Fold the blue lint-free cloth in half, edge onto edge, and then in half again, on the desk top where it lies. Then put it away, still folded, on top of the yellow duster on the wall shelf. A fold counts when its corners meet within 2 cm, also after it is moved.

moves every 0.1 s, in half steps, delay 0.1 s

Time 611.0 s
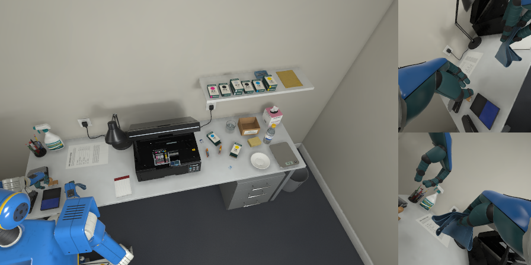C551 R335839412475574563473433569000t515539626i516554626m506545565e421840319 L295839412500600500480500402014t515468624i521439625m504438625e215778353

R502456498e498456502 L502456498e500458500
R500456498e498458502 L502454498e500456500
R500456498e498456500 L502456498e500458500
R502454498e498456500 L502454498e500456500
R502452498e500456502 L502454498e500456500
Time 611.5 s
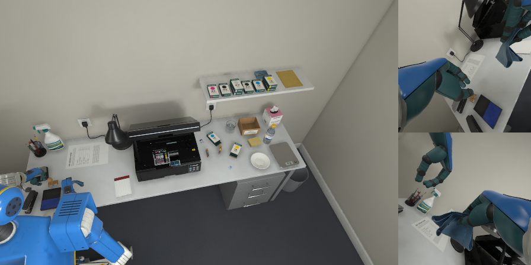C551 R334829412475574563473433569000t515539626i516554626m506545565e421829319 L296829412500600500480500402014t515468624i521439625m504438625e215767353

R502454498e498456502 L502452498e500456500
R502456498e498456500 L502456498e500458500
R502462498e500456498 L502462498e500462500
R502472500e500460498 L502472498e502468500
R502484498e500476498 L502482498
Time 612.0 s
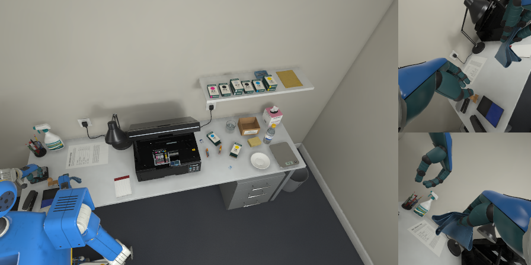C551 R334819412475574563473433569000t515539626i516554626m506545565e421819319 L295819412500600500480500402014t515468624i521439625m504438625e215757353

Re500492500
R502496498
L500496500
hold
hold
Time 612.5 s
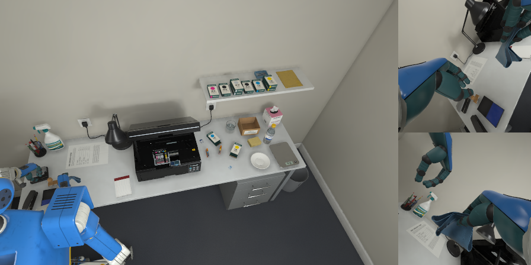C551 R334818412475574563473433569000t515539626i516554626m506545565e421818319 L295818412500600500480500402014t515468624i521439625m504438625e215757353

hold
B500498500
B500495500
B500492500
B501488500
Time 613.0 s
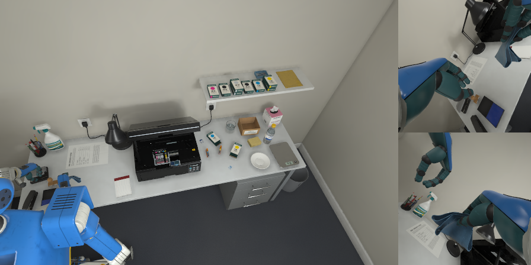C551 R335818412476574563472433569000t515539626i516554626m506545565e422818319 L296818412500600500480500402014t515468624i521439625m504438625e216757353

B501485500
B501481500
B501477500
B501473500
B501471500
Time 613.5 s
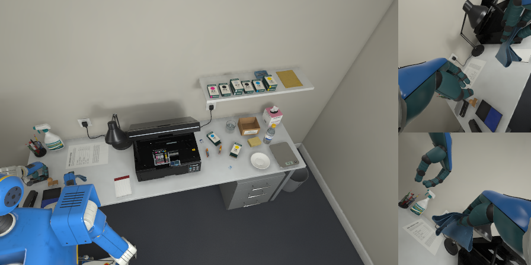C551 R344818415476574563473433569000t515539626i516554626m506545565e433818322 L305818415500600500480500402014t515468624i521439625m504438625e227757356

B502468499
B502464499
B502460500
B502457500
B502454500
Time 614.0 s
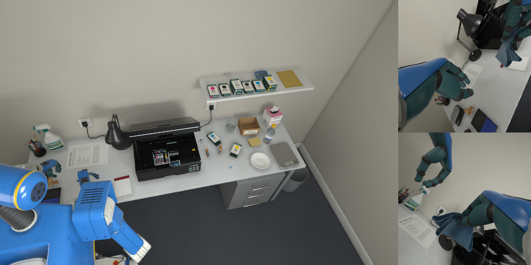C551 R362818419476574563473433569000t515539626i516554626m506545565e451818327 L323818420500600500480500402014t515468624i521439625m504438625e245757362

B502451499
B502447500
B503445500
B503442500
B503440499
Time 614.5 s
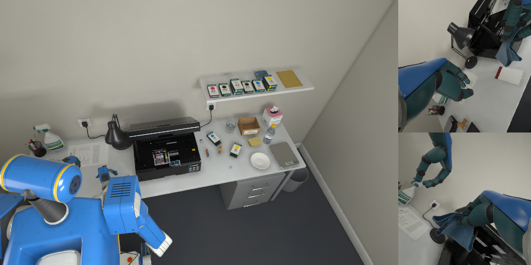C551 R388818426476574563473433569000t515539626i516554626m506545565e478818334 L349818427500600500479500402014t515468624i521439625m504438625e272757369

B503437499
B503435499
B503434500
B503432500
B503430500
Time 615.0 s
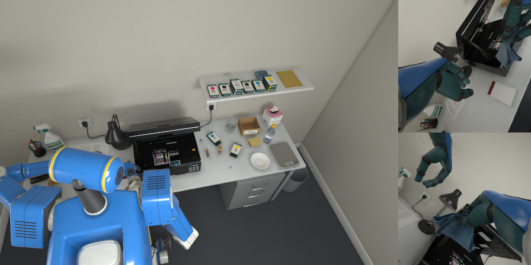C551 R420818435476574563473433569000t515539626i516554626m506545565e510818343 L381818436500600500479500402014t515468624i521439625m504438625e304757378

B504427499
B504426499
B504425499
B503424500
B503422500
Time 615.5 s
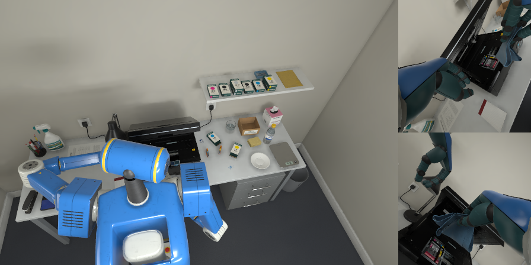C551 R457818445476574563473433569000t515539626i516554626m506545565e547818353 L418818446500600500479500402014t515468624i521439625m504438625e342757388

B504421499
B504420499
B504420499
B504419500
B504419500
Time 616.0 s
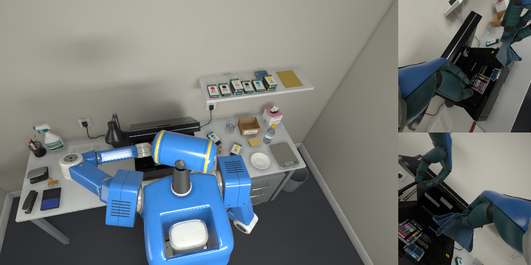C551 R497818456476574563473433569000t515539626i516554626m506545565e587818363 L458818456500600500479500402014t515468624i521439625m504438625e381757399

B504419500
B503419499
B504419499
B504421499
B504422499
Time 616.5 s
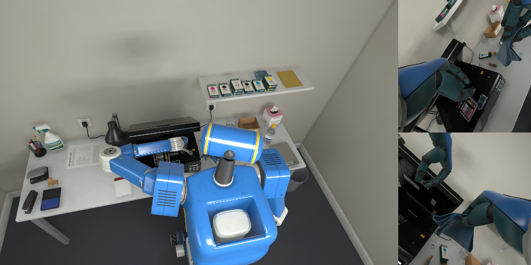C551 R538818466476574563473433569000t515539626i516554626m506545565e627818374 L499818467500600500479500402014t515468624i521439625m504438625e422756410

B503422499
B504421500
B504423500
B504426500
B503427499
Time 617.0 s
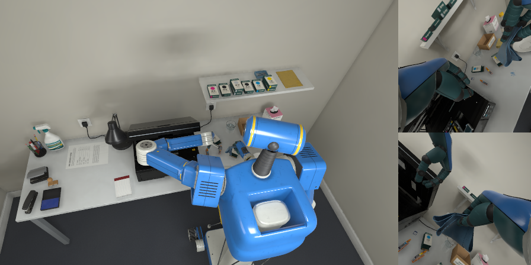C551 R577818477476574563474433569000t515539626i516554626m506545565e666818384 L538818477500600500478500402014t515468624i521439625m504438625e460756420

B503428499
B503430499
B503433500
B503435500
B503436500
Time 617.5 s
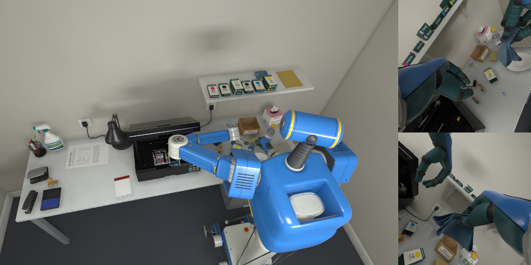C551 R613818486476574563474433569000t515539626i516554626m506545565e701818393 L574818487500600500478500402014t515468624i521439625m504438625e495756429

B503438499
B503440499
B503444500
B503446500
B502449500
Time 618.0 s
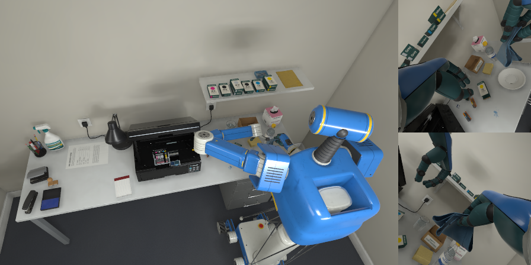C551 R643818494476574563474433569000t515539626i516554626m506545565e730818400 L604818495500600500478500402014t515468624i521439625m504438625e525756437

B502453499
B502455499
B502458500
B502461500
B502465500
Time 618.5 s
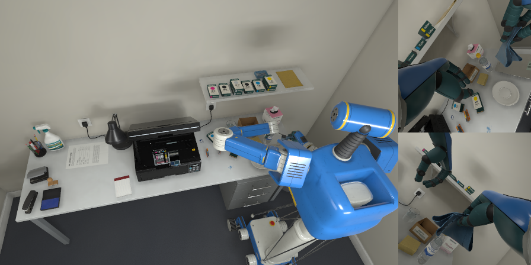C551 R666818500476574563474433569000t515539626i516554626m506545565e752818406 L627818501500600500478500402014t515468624i521439625m504438625e547756443

B502468500
B501471500
B501476500
B501479499
B501482500
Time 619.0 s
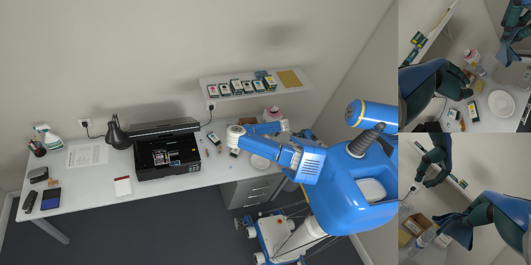C551 R681818504476574563474433569000t515539626i516554626m506545565e766818409 L642818504499600500478500402014t515468624i521439625m504438625e561756447

B500486500
B500490500
B500494500
hold
hold
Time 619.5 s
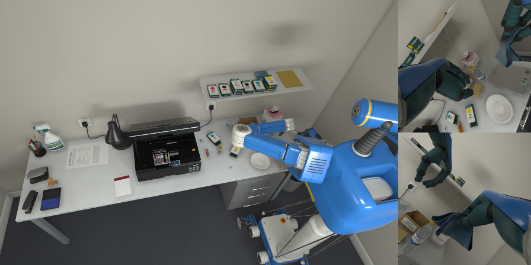C551 R687818505476574563474433569000t515539626i516554626m506545565e771818410 L648818506499600500478500402014t515468624i521439625m504438625e565756448

hold
E504494
E520473
E544443
E565416
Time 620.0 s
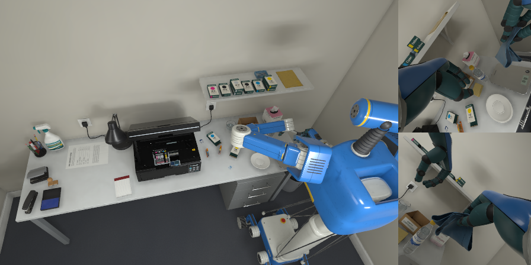C551 R686818505477574563474433569000t515539626i516554626m506545565e770818410 L646818506500600500478500402014t515468624i521439625m504438625e565756448

E572406
E561421
E538450
hold
hold
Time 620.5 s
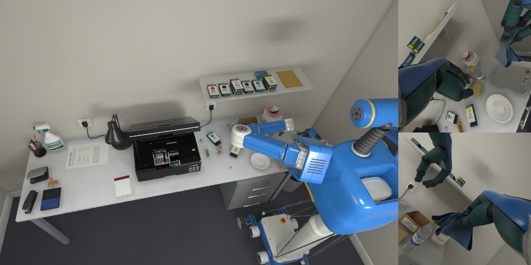C551 R686818505476574563474433569000t515539626i516554626m506545565e771818410 L647818506500600500478500402014t515468624i521439625m504438625e565756448

hold
hold
hold
hold
R504488511
R506476525498500500500
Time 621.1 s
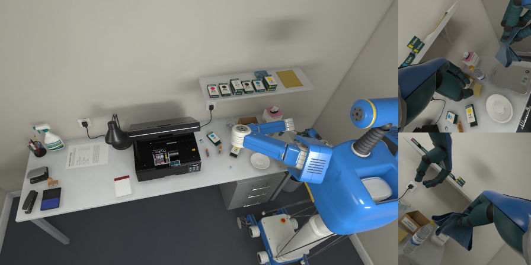C551 R686818505476574563474433569000t515539626i516554626m506545565e771818411 L647818506500600500478500402014t515468624i521439625m504438625e565756448

R512458552
R515444573496500497500
R519432588
R521426590496498497500e508488633
R521420588496498499500e510476633
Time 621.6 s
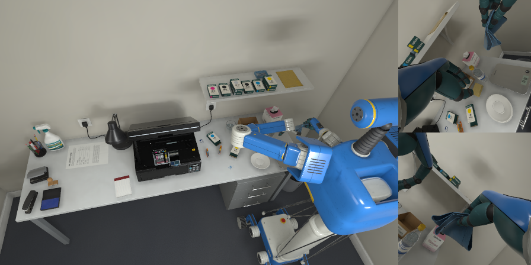C551 R689805523477576561473435571000t515539626i516554626m506545565e772818435 L647818506500600500478500402014t515468624i521439625m504438625e565757448

R522414582494500499500
R523408574496500499500
R524404568496500497500
R525402564496500497500
R524400566496500499500
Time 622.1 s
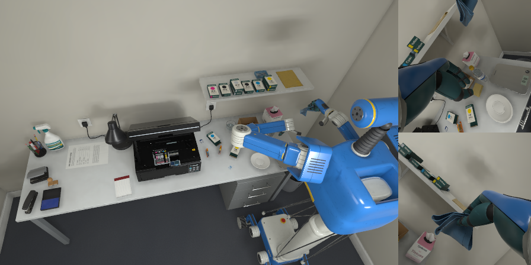C551 R695783542478579557471439574000t515539626i516554626m506545565e772809464 L647818506500600500478500402014t515468624i521439625m504438625e565756448

R525410573496500499500
R526420581496500497500e503434583
R529434591494500497500
R531446600494500497500
R532458606494498499500
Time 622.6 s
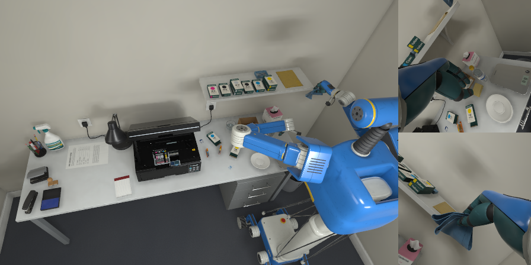C551 R701765563479582553470443576000t515539626i516554626m506545565e772794483 L647818506500600500478500402014t515468624i521439625m504438625e565756448

R530462608496498497500
R528462605496500497500
R526464597496500497500
R521472574496500499500
R513480548
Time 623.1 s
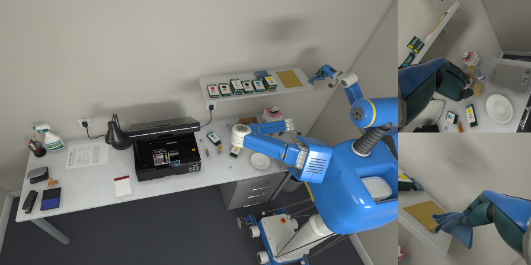C551 R708758588480585549468447579000t515539626i516554626m506545565e770780495 L647818506500600500478500402014t515468624i521439625m504438625e565756448

R507490521
hold
hold
hold
hold
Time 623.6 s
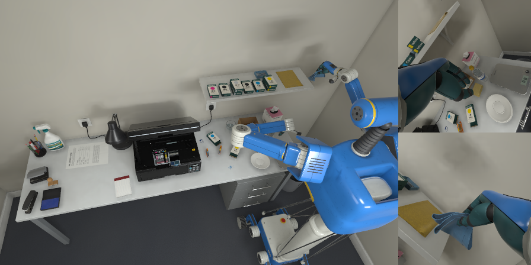C551 R709757591480585549469447579000t515539626i516554626m506545565e769778496 L647818506500600500478500402014t515468624i521439625m504438625e565756448

hold
R498496498
R497496495
hold
hold
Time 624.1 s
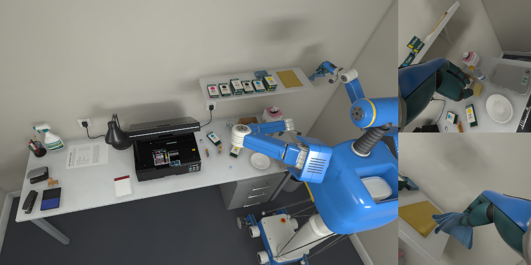C551 R709757590480585549469447579000t515539626i516554626m506545565e769778496 L647818506500600500478500402014t515468624i521439625m504438625e565756448

hold
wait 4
R498496498
R492496501500494500500
R481498507500488500500
R463502517500478500500
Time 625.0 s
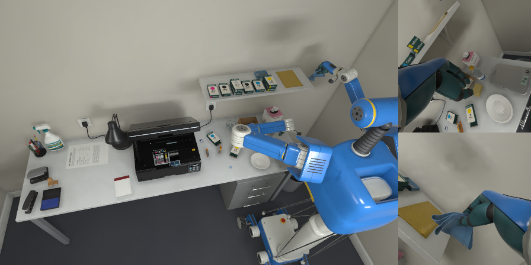C551 R707756591479585549466447577000t515539626i516554626m506545565e768778497 L647818506500600500478500402014t515468624i521439625m504438625e565756448

R447506526500472500500
R436504533500464500500
R430506536500462500500
R428506536500460500500
R428506536500460500500
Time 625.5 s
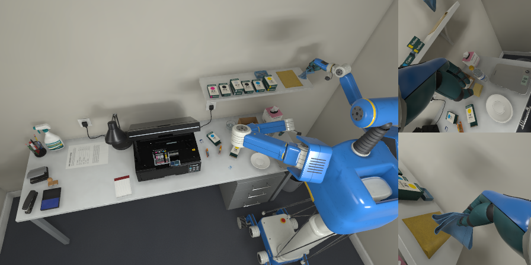C551 R691759599466585540445448565000t515539626i516554626m506545565e759770503 L647818506500600500478500402014t515468624i521439625m504438625e565756448

R430506536502462502500
R430510536504466503500
R434518534505476505500
R437526531507484507500
R447536526507494509500
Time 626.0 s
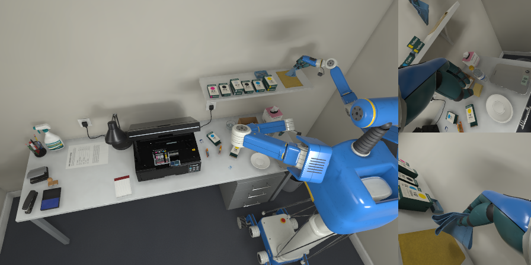C551 R674763609454583532432444548000t515539626i516554626m506545565e740758509 L647818506500600500478500402014t515468624i521439625m504438625e565756448

R459540520509498509500
R484542510507500507500
R507540497
R530540486502500502500
R543536482502498502500
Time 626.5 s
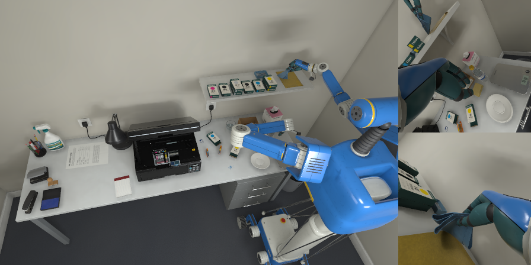C551 R670773611450579535434439544000t515539626i516554626m506545565e735761508 L646818506500600500478500402014t515468624i521439625m504438625e565756448

R551534482500496500500
R549530483
R543530486498496498500
R536530487498496498500
R532524489498496498500
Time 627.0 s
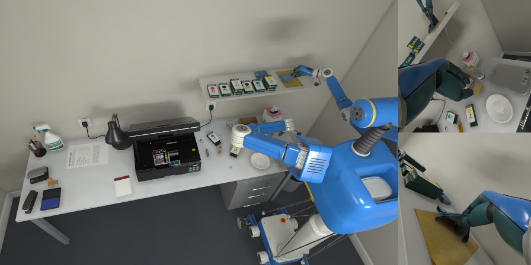C551 R680782608449580533432440543000t515539626i516554626m506545565e742769506 L647818506500600500478500402014t515468624i521439625m504438625e565756448

R528520490498496498500
R519512493498498498500
R511506496
hold
hold
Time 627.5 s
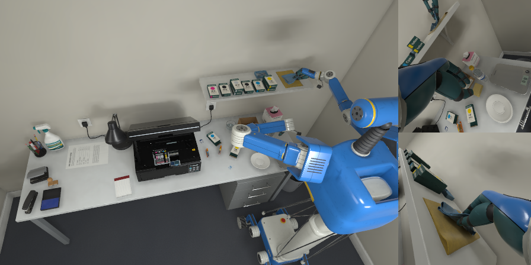C551 R685786608450581531431441542000t515539626i516554626m506545565e744770505 L647818506500600500478500402014t515468624i521439625m504438625e565756448

hold
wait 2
R503496494
R503494492
hold
hold
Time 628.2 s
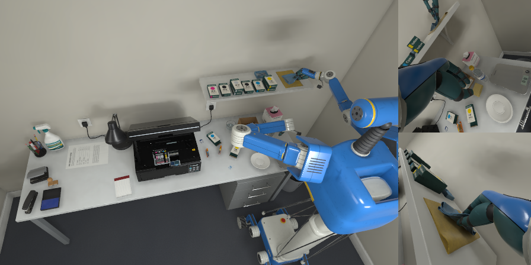C551 R685785607450581531431441542000t515539626i516554626m506545565e745771505 L647818506500600500478500402014t515468624i521439625m504438625e565756448

hold
R501496496
R500494498498500498500t501508498i501493498m500499502
R501492496t501497498i500503499m500500506
R501490496499500496500t501490498i499513500m500500506
Rt501489498i499513499m500500506
R503490496498500498500t500490499i499510499m500499504
